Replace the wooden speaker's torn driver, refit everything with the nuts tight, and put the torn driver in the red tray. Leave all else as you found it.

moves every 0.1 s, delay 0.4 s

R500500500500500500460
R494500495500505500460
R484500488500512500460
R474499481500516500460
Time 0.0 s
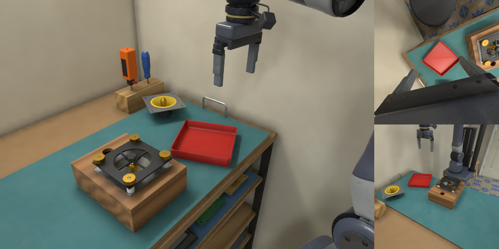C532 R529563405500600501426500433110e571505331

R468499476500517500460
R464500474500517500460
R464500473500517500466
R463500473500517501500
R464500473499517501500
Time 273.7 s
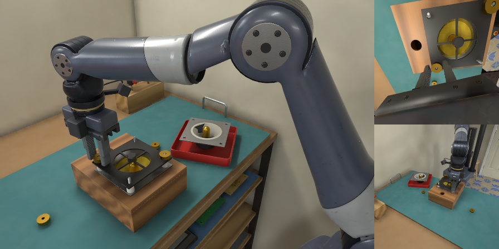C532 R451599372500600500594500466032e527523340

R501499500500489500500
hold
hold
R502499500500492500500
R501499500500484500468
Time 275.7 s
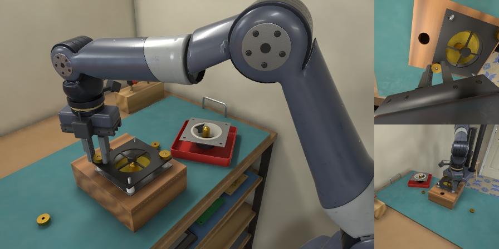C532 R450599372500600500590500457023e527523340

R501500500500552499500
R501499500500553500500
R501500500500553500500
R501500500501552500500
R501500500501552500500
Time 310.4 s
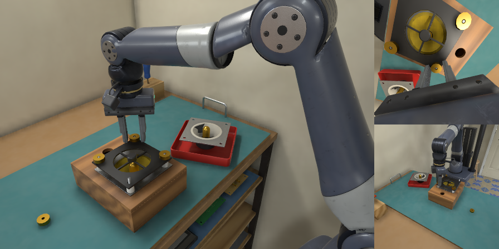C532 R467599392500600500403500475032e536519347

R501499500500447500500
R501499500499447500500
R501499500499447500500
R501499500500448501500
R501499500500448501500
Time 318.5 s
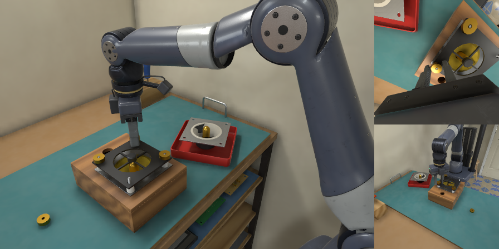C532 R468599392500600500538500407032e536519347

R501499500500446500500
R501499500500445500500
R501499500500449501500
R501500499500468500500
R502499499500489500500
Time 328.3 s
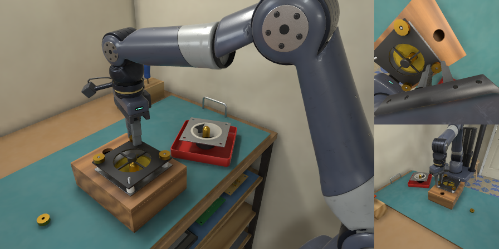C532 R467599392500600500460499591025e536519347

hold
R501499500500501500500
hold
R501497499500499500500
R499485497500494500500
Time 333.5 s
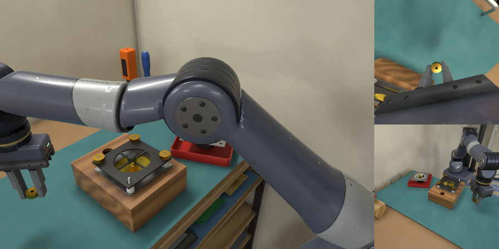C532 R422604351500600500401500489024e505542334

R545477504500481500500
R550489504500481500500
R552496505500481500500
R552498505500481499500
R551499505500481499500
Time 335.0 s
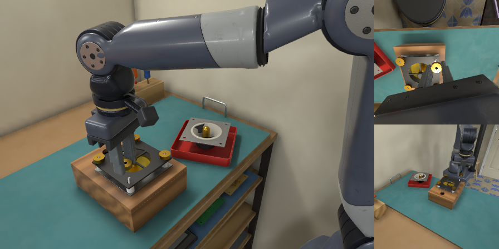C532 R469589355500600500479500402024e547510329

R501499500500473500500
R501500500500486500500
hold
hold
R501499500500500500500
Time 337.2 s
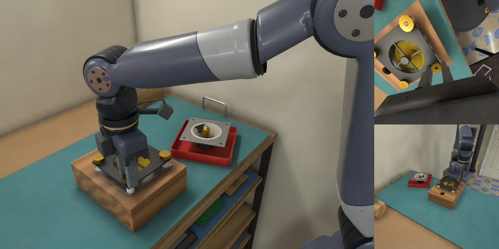C532 R470599355500600500558500418024e545511330

R502499501500539500500
R502499501500548500500
R502499501500551500500
R502499501500552500500
R503499501500552500500
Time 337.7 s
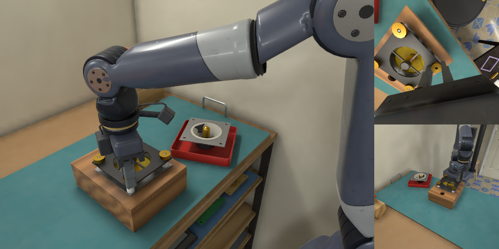C532 R470599355500600500518500402024e545511330

R503499500500552499500
R503499500500553499500
R503499500500552499500
R503499500501551499500
R503499500501552499500
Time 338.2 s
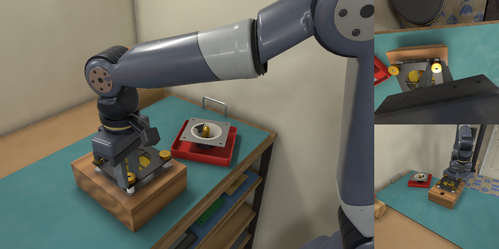C532 R470599356500600500436499423024e546511330

R503499499500552499500
R503499499500551499500
R503499499500551499500
R503499498500552499500
R503499498500552500500
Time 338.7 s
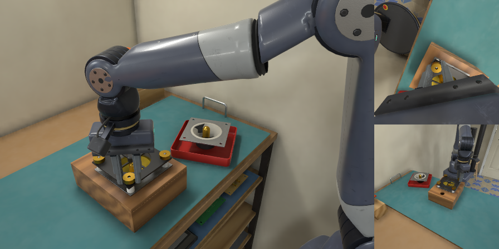C532 R470599356500600500402499520024e546511330

R503499498499552500500
R502499498499552500500
R502499498500550499500
R502499498500539499500
R502499498500526500515
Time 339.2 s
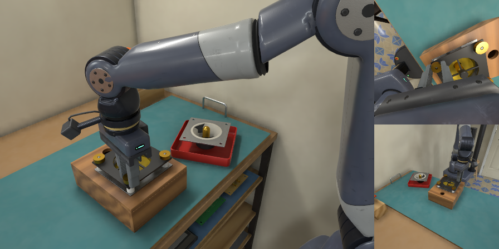C532 R470599356499600500452499588024e546511330

R502499498500514500508
hold
hold
hold
hold
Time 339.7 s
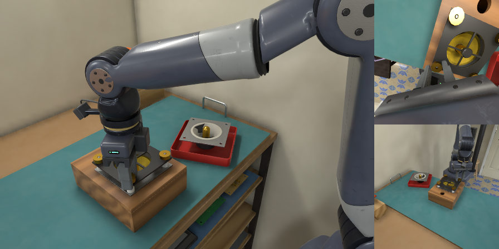C532 R471599355500600500513500599038e546510330

hold
hold
R501500501500498500500
R501500501500487500500
R501499500499474500500
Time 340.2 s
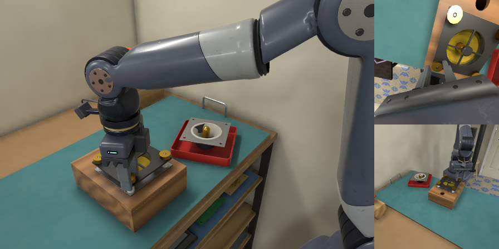C532 R471599355500600500513500599032e546511330

R501499500499460500500
R501499501500450501500
R501499501500446501500
R501499500500446500500
R500499500500446500500
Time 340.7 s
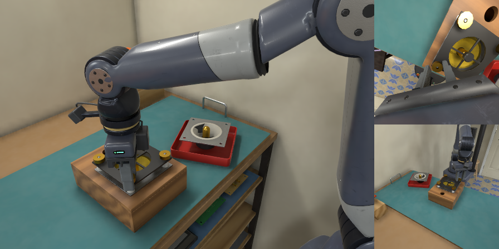C532 R471599355500600500468500595032e546511330

R500499501500446500500
R501499501499445500500
R501499500499446500500
R501499500500446500500
R501499500500446501500
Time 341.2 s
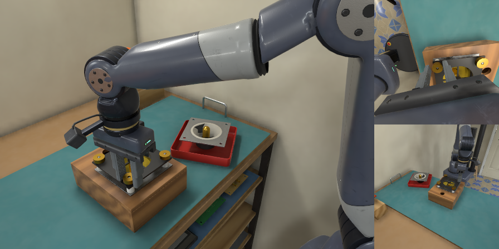C532 R470598355500600500403500523032e546511330

R501499500499446501500
R501499501500446500500
R501500501500446500500
R501500500500445500500
R501499500500445500500
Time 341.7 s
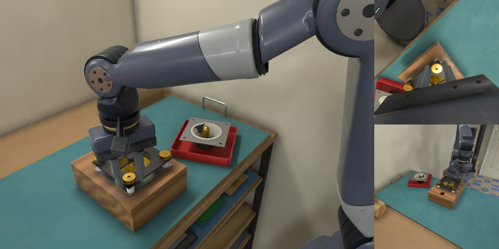C532 R470598355500600500423500437032e546511330

R501499500500445500500
R501499500500446500500
R501500500499445500500
R501500500499446500500
R501500501500446501500
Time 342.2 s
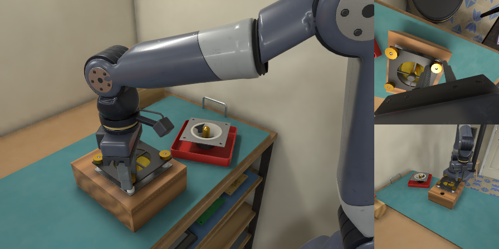C532 R470598355500600500513500401032e546511330

R501499500500445501500
R501499500500446500500
R501499500500446500500
R501499500500446500500
R501499500500446501500
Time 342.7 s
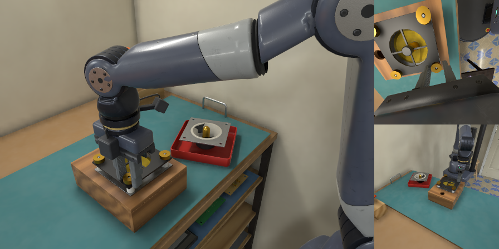C532 R470598355500600500591500459032e546511330

R501500500499448501500
R502500501499459500500
R501499501500472500500
R501499500500486500500
hold
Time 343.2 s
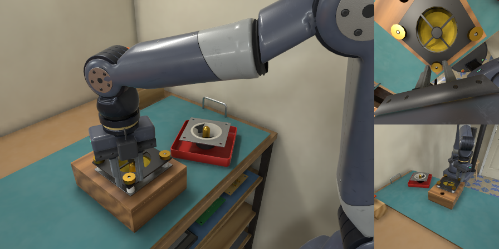C532 R470598355500600500584500555032e546511330

hold
R501499501500500500468
hold
R501500500
hold
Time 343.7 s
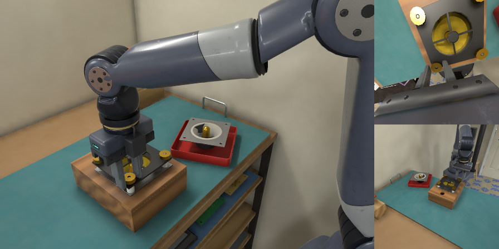C532 R470598355500600500566500575031e546511330

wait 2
R501500500500513500500
R501500500501528500500
R501500501501541500500
R501500501501549500500
R501500501501553500500
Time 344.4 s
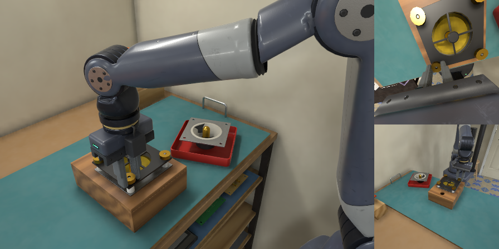C532 R470598355500600500568500573023e546511330

R502500501501555500500
R502500501501554500500
R502500501500554499500
R502500501500554499500
R503500501500554499500
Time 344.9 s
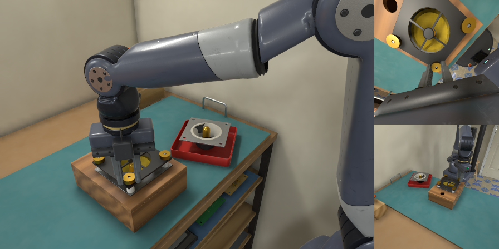C532 R470598355500600500599500488023e546511330

R503500500500554499500
R503500500500555499500
R503500500500554499500
R503500500500555499500
R503500500500554499500
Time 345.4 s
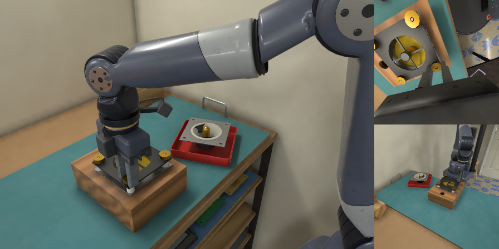C532 R470598355499600500551500414023e546511330

R503500499500554499500
R503500499499554499500
R503500499499554499500
R503500499499554499500
R503500499499555499500
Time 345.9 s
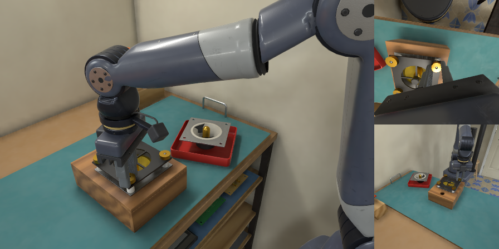C532 R470598356499600501454500411023e546511330

R503500499499554499500
R502500499499554499500
R502500498500554499500
R502500498500555499500
R502500499499554500500
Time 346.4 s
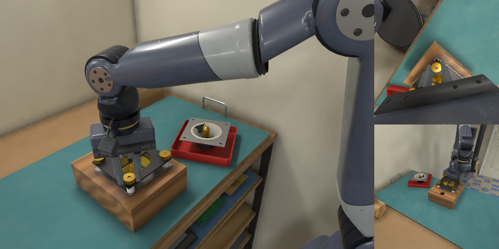C532 R470598356499600501400499493023e546511330

R501500499499555500500
R501500499500554500500
R501500499500553500500
R501500499500541500500
R501500499500528500515
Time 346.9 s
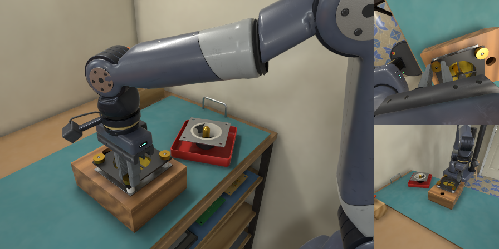C532 R470598356500600500449500586023e546511330

R501500500500514500509
hold
hold
R501499500500498500500
R501499500500488500500
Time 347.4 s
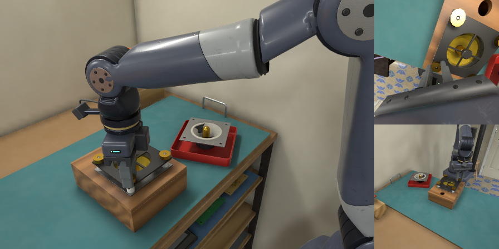C532 R471599355500600500512500599028e546511330

R501499500500475500500
R501499500500461500500
R501499500499452500500
R501500500499449500500
R501500501500448500500
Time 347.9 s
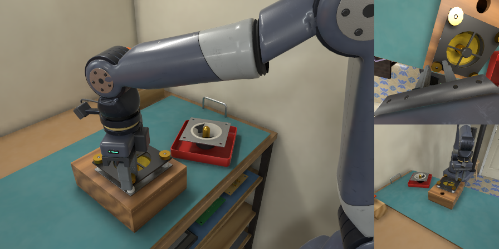C532 R470599355500600500494500600032e546511330

R501499500500448500500
R501499500500448501500
R501500500499448501500
R501499501499447500500
R501499501500448500500
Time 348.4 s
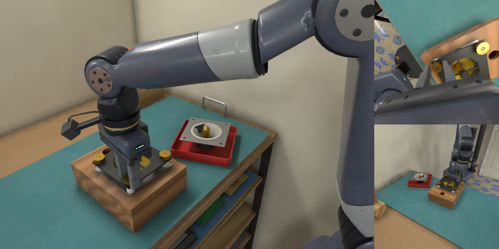C532 R470599355500600500421500562032e546511330

R501500500500448500500
R501500500500448500500
R501499500500447500500
R501499500500448501500
R501499500499447501500
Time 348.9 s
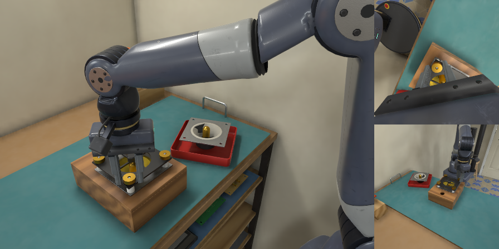C532 R470599355500600500405500469032e546511330

R501500500500449500500
R501500500500448500500
R501499500500447500500
R501499501500448500500
R501499500500447500500
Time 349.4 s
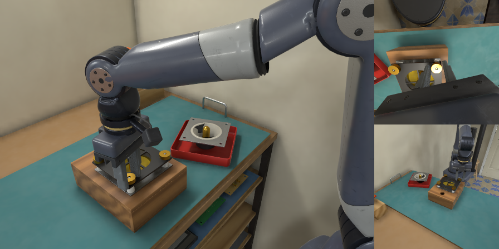C532 R470598355500600500473500404032e546511330

R501500500500448500500
R501500500500447500500
R501499500499447500500
R501499500499447500500
R501499501500448501500
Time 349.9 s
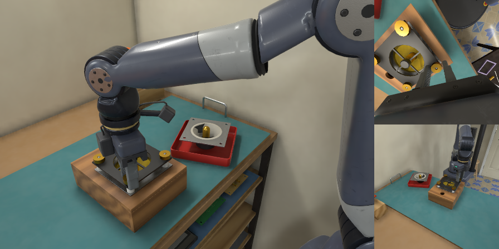C532 R470599355500600500565500424032e546511330

R501500501500449501500
R501499500500452500500
R501500500500469500500
R501499500500489501500
hold
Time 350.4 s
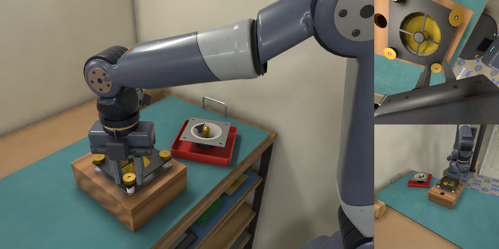C532 R470598355500600500599500512032e546511330

hold
hold
hold
R501500501
hold
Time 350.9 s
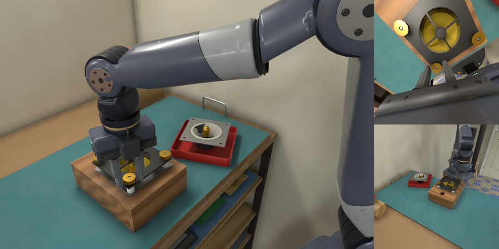C532 R470598355500600500588500547032e546511330

hold
hold
R501500500500491500500
R501500500500483500468
R501499500500487500500
R501499500
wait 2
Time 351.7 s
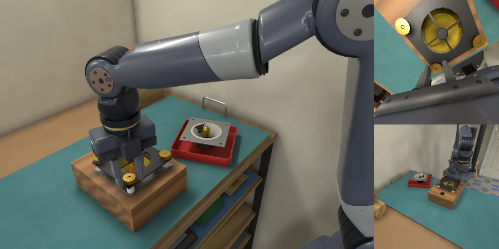C532 R470599355500600500582500558030e546511330

hold
R501499500500513500500
R501499500500527500500
R501499500500539500500
R501499500500547500500
R501499500500552500500
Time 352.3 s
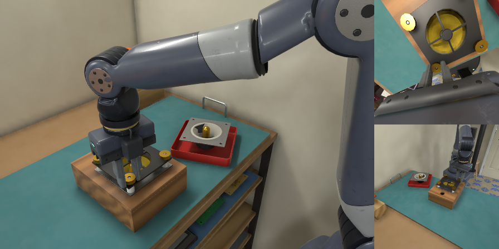C532 R470599355500600500587500550023e546511330

R501499500500552500500
R501499500500553500500
R502499500500553499500
R502499500500553499500
R502499500500551499500
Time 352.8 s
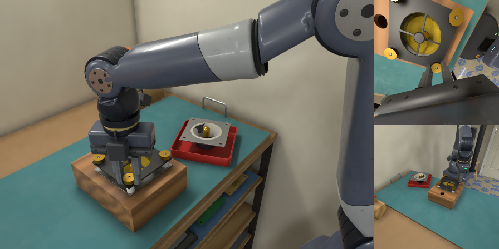C532 R470599355500600500596500472023e546511330

R502499500500552499500
R502499500500552499500
R502499500500553500500
R502499500500553500500
R502499500500553499500
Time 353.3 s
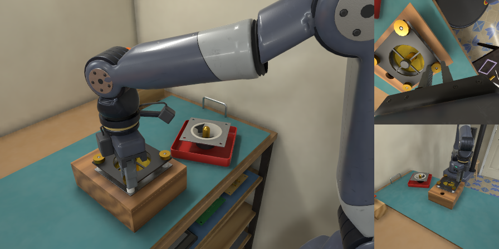C532 R470599355500600500531500405023e546511330

R502499500500552499500
R502499500500552500500
R502499500500552500500
R502499500500552499500
R502499500500552499500
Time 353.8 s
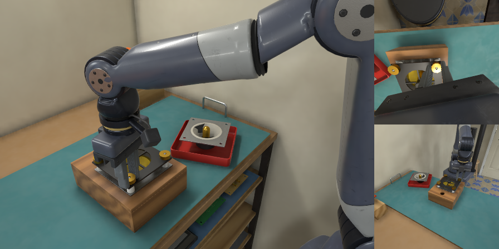C532 R470599355500600500437500422023e546511330

R501499500500553499500
R501499500500552499500
R501499500500552499500
R501499500500553499500
R501499500500553499500
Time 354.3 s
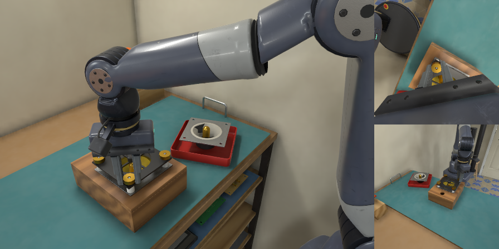C532 R470599355500600500400500508023e546511330

R501499500500553500500
R501499500500553500500
R501499500500550499500
R501499500500540499500
R501499500500527500515
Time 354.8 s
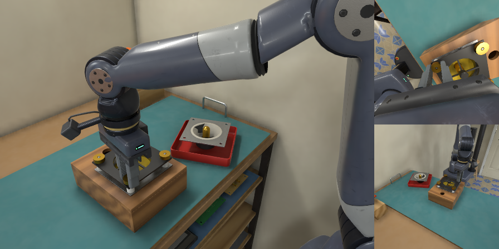C532 R470599355500600500452500588023e546511330

R501499500500514500509
hold
hold
R501500500500498500500
R501500500500487500500
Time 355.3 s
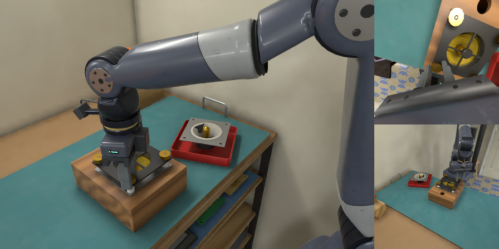C532 R470599355500600500513500599037e546511330

R501499500500474500500
R501499500500462500500
R501499500500453501500
R501499501500448501500
R501499501500448500500
